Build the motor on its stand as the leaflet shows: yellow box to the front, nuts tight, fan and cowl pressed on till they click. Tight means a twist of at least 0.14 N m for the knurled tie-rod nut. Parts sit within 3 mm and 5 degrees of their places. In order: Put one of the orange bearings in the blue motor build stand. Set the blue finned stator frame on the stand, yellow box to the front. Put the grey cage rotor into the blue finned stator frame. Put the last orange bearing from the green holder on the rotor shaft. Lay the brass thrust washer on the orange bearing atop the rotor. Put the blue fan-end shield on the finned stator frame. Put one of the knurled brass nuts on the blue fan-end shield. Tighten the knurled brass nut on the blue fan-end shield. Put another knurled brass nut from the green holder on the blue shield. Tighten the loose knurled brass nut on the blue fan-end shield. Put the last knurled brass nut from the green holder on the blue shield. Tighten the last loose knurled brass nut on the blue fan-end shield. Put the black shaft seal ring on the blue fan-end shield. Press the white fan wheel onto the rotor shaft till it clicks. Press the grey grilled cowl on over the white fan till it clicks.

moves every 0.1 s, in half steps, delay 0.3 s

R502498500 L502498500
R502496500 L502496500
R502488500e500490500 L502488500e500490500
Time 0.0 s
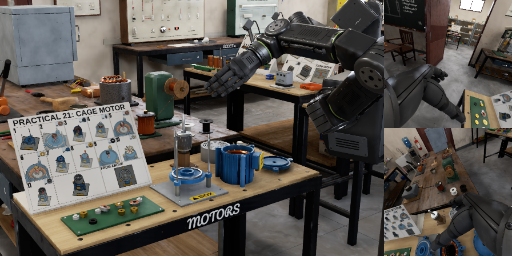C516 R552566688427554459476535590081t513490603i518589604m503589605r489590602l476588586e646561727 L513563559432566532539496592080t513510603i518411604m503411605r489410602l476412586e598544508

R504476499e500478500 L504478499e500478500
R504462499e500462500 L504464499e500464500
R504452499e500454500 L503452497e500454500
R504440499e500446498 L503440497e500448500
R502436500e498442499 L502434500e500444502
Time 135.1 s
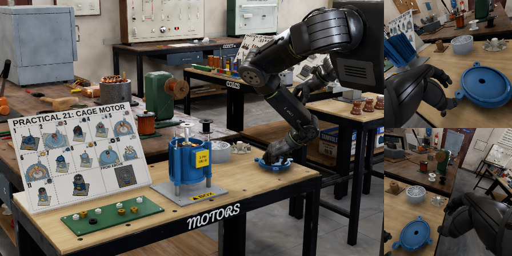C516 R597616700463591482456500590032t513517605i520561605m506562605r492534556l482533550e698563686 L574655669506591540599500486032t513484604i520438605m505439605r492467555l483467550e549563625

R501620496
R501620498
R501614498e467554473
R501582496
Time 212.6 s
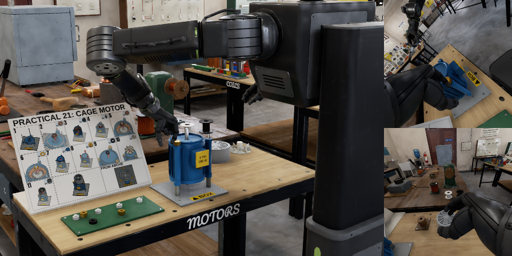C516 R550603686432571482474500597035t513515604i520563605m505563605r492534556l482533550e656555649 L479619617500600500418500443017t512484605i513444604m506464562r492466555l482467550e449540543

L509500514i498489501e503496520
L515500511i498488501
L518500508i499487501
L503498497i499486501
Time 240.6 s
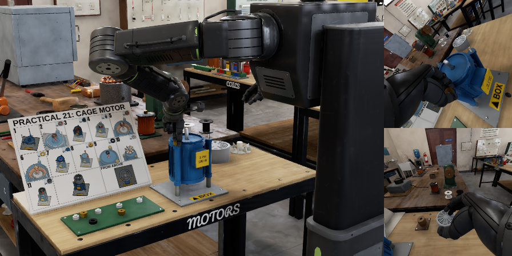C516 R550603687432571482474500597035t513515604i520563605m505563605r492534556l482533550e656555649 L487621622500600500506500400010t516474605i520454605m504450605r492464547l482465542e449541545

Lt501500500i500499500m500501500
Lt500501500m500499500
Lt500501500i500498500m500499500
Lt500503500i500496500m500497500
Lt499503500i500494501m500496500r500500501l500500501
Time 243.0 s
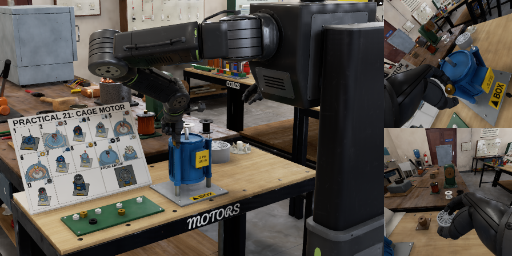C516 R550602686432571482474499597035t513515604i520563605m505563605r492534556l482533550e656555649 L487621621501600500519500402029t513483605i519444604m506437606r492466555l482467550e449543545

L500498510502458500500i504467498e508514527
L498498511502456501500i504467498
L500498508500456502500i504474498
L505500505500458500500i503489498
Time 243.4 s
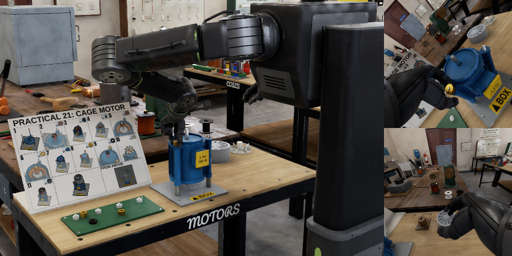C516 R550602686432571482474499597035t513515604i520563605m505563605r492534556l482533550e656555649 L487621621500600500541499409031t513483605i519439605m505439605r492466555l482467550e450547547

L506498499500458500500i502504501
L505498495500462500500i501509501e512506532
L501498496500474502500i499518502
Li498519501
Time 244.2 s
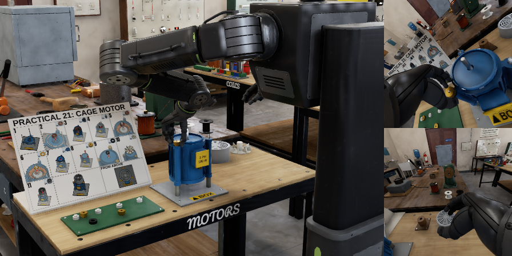C516 R550603687432571482474500597035t513515604i520563605m505563605r492534556l482533550e656555649 L486621622500600500571500430032t513483605i521436606m505439605r492466555l482467550e453549555

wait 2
Lt500499499
L501498498t500495499i500504500m500505500e499492504
L501498496500498498500t500495500e499488506
Li500504500m500505500e499488506
L501498496t500497500i500504500m500505500
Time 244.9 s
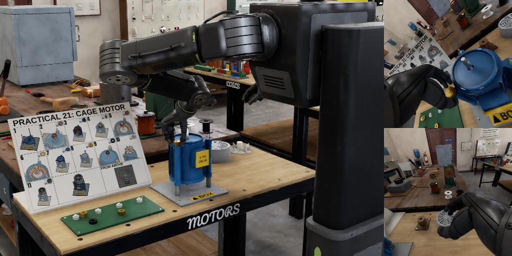C516 R550603687432571482474500597035t513515604i520563605m505563605r492534556l482533550e656555649 L486621622500600500571500430029t513481604i520440605m505439605r492466555l482467550e453549555

Lt499496500i500504500m500505500
Lt499496500i500504500m500505500
Lt500501500i500504500m501500500
Lt500498499i499500500m500501499
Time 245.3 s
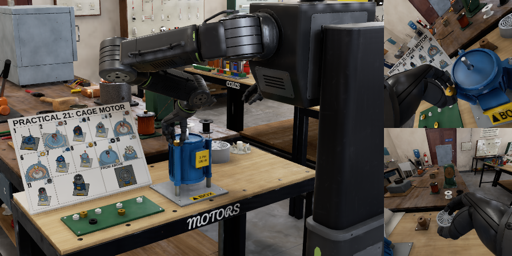C516 R550603687432571482474500597035t513515604i520563605m505563605r492534556l482533550e656555649 L486621622500600500572499431018t513477604i520445605m505446605r492466555l482467550e453548556

Lt501488497i499503499m500505498r500500499
Lt502480493i498507497m499509496r500500497l501500498
Lt501482495
Lr500500498
Li499508498m500508497r500500498l500500498
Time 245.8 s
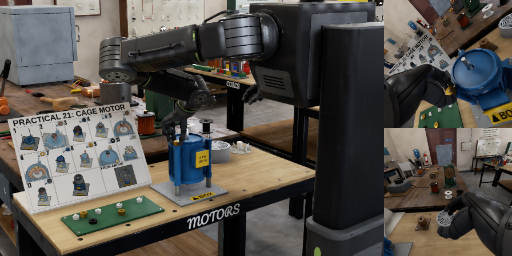C516 R550603687432571482474500597035t513515604i520563605m505563605r492534556l482533550e656555649 L487621622500600500572499431014t513475604i520447605m505448605r492466554l482467549e453548556

Lr500500498
Lr500500498l500500498
hold
L500498498500508500500r500500498l500499498
L500498498500520500500
L500498498502532500500
L500498498502540500500t502483494i499507498r499499499l500499499
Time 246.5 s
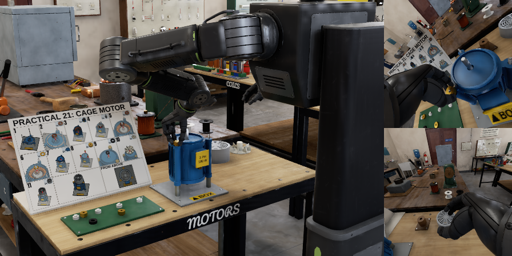C516 R550603687432571482474500597035t513515604i520563605m505563605r492534556l482533550e656555649 L487621622500600500572499431014t512475605i520448605m505449605r492466550l482467545e453548556

L500498498502534500500
L500498498500522500500t501481493i499508497m500508496r500499499l500499499
Lt501479492i498509497m500509496r500499499
Lt501477491i498510496m500510495
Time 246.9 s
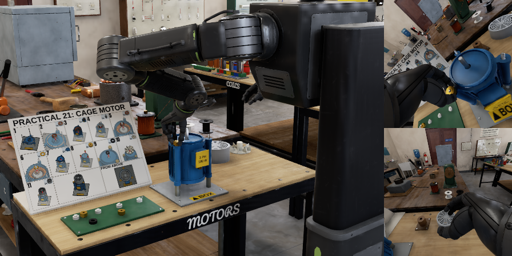C516 R550603687432571482474500597035t513515604i520563605m505563605r492534556l482533550e656555649 L486620622500600500558500419014t513475605i520448605m505449605r492465548l482465544e451546552

Lt500479492i498509497m499509496r500499499
Lt500477491i498510496m499510495
hold
hold
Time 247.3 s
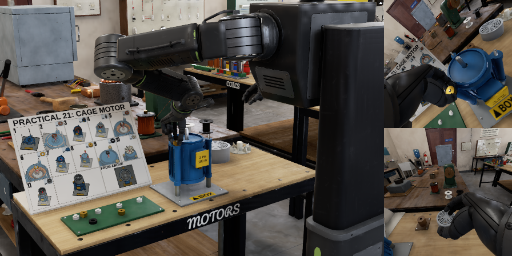C516 R550603687432571482474500597035t513515604i520563605m505563605r492534556l482533550e656555649 L486620622501600500553499415013t514474604i520448605m505449605r492464547l482464543e451545551

L500498498500514500500m500510496
L500498498500526500500e496486491
L500498498500538500500
L500498498502538500500
L500498498502528500500
hold
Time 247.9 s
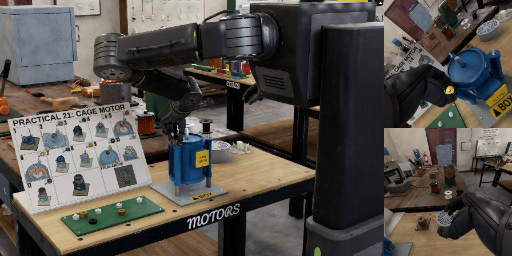C516 R550603687432571482474500597035t513515604i520563605m505563605r492534556l482533550e656555649 L487621622500600500545499411013t513474604i520448605m504450605r492464547l482464543e450544549

L500498500500506500500
hold
hold
hold
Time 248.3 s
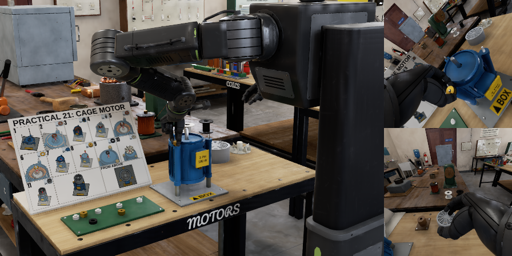C516 R550603687432571482474500597035t513515604i520563605m505563605r492534556l482533550e656555649 L487621622501600500531500405013t513474604i520448605m504450605r492464547l482464543e450543547

Lt499488496i499505498m501505498
Lt499500500i500501500m500501500
Lt500501500i500499500m500499500
Lt500501500i500498500m499498500
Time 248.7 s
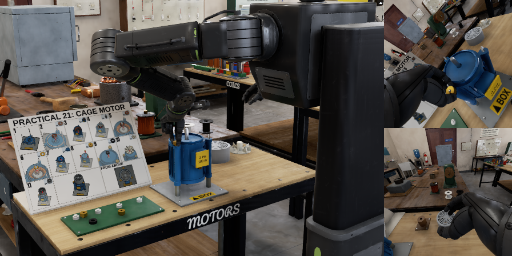C516 R550603687432571482474500597035t513515604i520563605m505563605r492534556l482533550e656555649 L487621622501600500531500405013t513475604i520448605m504450605r492464547l482464543e450542547

Lt500501500i500497500m500497500
Lt500501500i500496500m500497500
Lt500505500i500491501m500493500r500501503l500502502
Li500490501m501494500l500501502
Lt499503500i500489501r500502506l500502504
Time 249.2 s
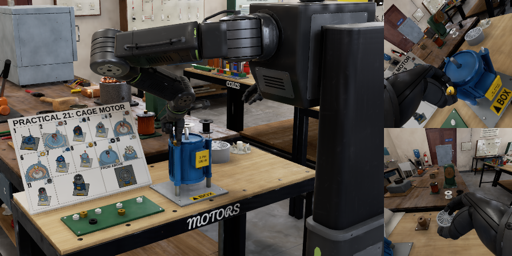C516 R550603687432571482474500597035t513515604i520563605m505563605r492534556l482533550e656555649 L487620622501600500531500405019t513478605i520446604m504446605r492464547l482464543e450542547

Li501489501m501498500l500500503
Li501489501r500500503l500500502
Li501488501r500500502l500500501
Li502488501r500500502l501501503
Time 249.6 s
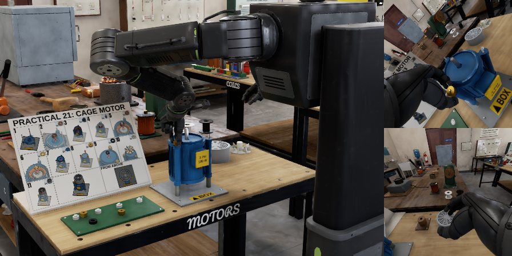C516 R550603686432571482474500597035t513515604i520563605m505563605r492534556l482533550e656555649 L487620622501600500531500405028t513482605i519443604m505440605r492466553l481467547e450542547

L500500500i502487502
L500498500
L500494502i502486502
L500492502500486500500i502486501
L503494503500460500500e509510529
L504498501500436500500i502492500
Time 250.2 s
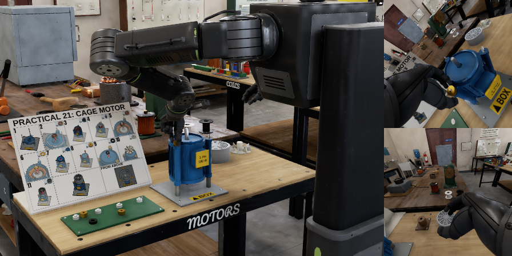C516 R550603686432571482474500597035t513515604i520563605m505563605r492534556l482533550e656555649 L486620621501600500531500405029t512482605i519440605m505440605r492466555l482467550e449542547

L504498499500422500500i500508500e519522555
L501500496500432502500i499511500e519514553
L501504496500456502500i499510499
L499508496e508496527
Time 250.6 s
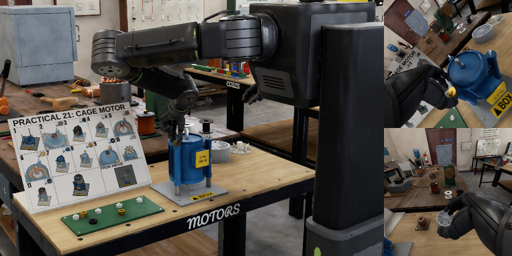C516 R550603687432571482474500597035t513515604i520563605m505563605r492534556l482533550e656555649 L486619622501600500552499415035t512482605i521428606m505440605r492466555l482467550e451544552

hold
hold
hold
hold
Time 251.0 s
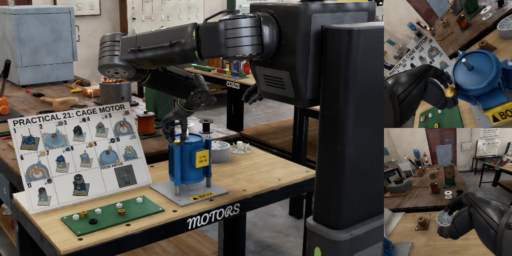C516 R550603687432571482474500597035t513515604i520563605m505563605r492534556l482533550e656555649 L487620622500600500572500430030t512482605i520440605m505440605r492466555l482467550e453545557

Lt500494500i500504500m500505500
hold
Lt500494500i500504501m500505500
Lt500494500i500504501m500505500
Lt500500499i500505500m500505500
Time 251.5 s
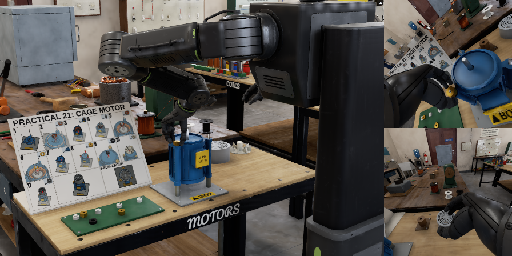C516 R550603687432571482474500597035t513515604i520563605m505563605r492534556l482533550e656555649 L486620622500600500572500430024t512479605i520442605m505442605r492466555l482467550e453544558

Li500508499m500505500
Li500507499m500500499
Lt501493499i499502499m500502499
Lt502483496i498505498m500506497r500500498l500500498
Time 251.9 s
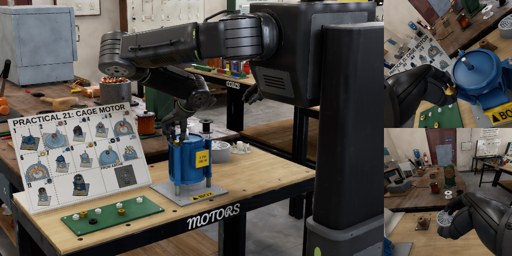C516 R550603687432571482474500597035t513515604i520563605m505563605r492534556l482533550e656555649 L486620622500600500572500430017t512477605i520447606m505447606r492466555l482467550e453544558

Lt502480494i498507497m500509497
Li498508497r500500497l501500498
Li498509497m499509496l501500498
Lr500500498
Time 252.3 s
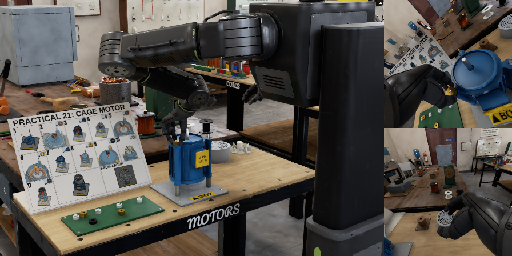C516 R550603687432571482474500597035t513515604i520563605m505563605r492534556l482533550e656555649 L486620622500600500572500430014t513476604i520449606m505448605r492466554l482467549e453545558

Lt500483495r500500498l500500498
hold
Lr500500498l500500498
L499498496500508500500
L499498496500522500500i499508497r500500498l500499498
L500498498500536500500
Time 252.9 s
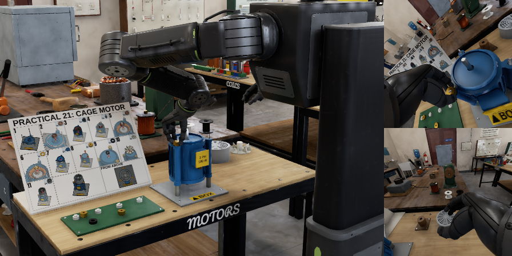C516 R550603687432571482474500597035t513515604i520563605m505563605r492534556l482533550e656555649 L487620622500600500572500430014t513476605i520449605m505449605r492466550l482467545e453545558

L500498498500546500500t500481493i499509497m500510496r500499499
L500498498500548500500t501478492i498510496m500511495l500499499
L500498498500550500500t501476491i498511496m500512495r499499499e490480474
L500498498500548500500m500512494r499499499
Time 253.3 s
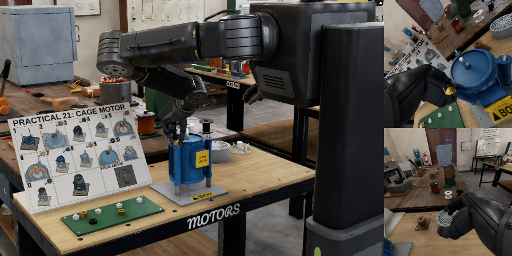C516 R550603687432571482474500597035t513515604i520563605m505563605r492534556l482533550e656555649 L487620622500600500559500419014t513475605i520449605m505449605r492466548l482466543e452543555

L500498498502548500500
L500498498501548498500r500499499e494476481
L499498496500548498500
L500498498500548500500e496486484
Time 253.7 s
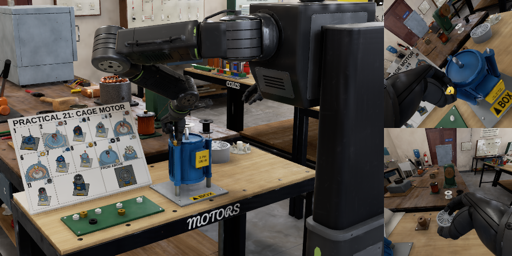C516 R550603687432571482474500597035t513515604i520563605m505563605r492534556l482533550e656555649 L487620622500600500534500406013t513475605i520450605m505449605r491465547l482465543e450540550

L500498498500548500500
L500498498502548500500e497490486
L500498498502548500500e499488494
L500498498500548500500e500490498
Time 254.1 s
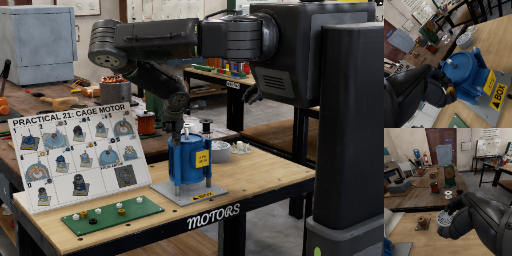C516 R550603687432571482474500597035t513515604i520563605m505563605r492534556l482533550e656555649 L487620622500600499507499400013t513475605i520450605m505449605r492464547l482465543e449537547

L500498498500548500500e499480504
L500498498500550500500e502476516
Re498502500 L501498498500550500500e507462529
L501498498500548500500e513444548
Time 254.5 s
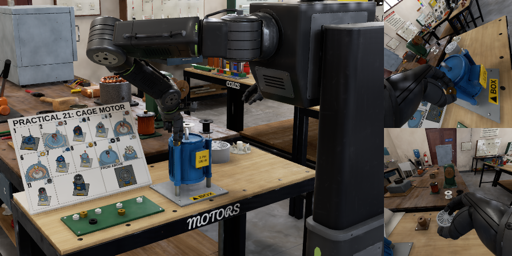C516 R550603687432571482474500597035t513515604i520563605m505563605r492534556l482533550e656555649 L487620622500600499479499402013t513475605i520450605m505449605r492464547l482465543e449535546

L500498498500542500500e516444552
L500498498500538500500t499484494i499506498m499509496
L500498500500540502500
L501498498502544500500t500481493i498508497m499510495
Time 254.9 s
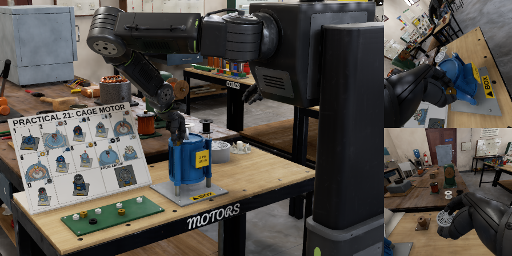C516 R550603687432571482474500597035t513515604i520563605m505563605r492534556l482533550e656555649 L487620622500600499452499412013t512475604i520450605m505449605r492464547l482465543e450527552

L500498498501548498500t500478492i498509497m500511495
L500498498501546498500t500476491i498510497m500512495
L500498498500534500500
Li498510496m499512494
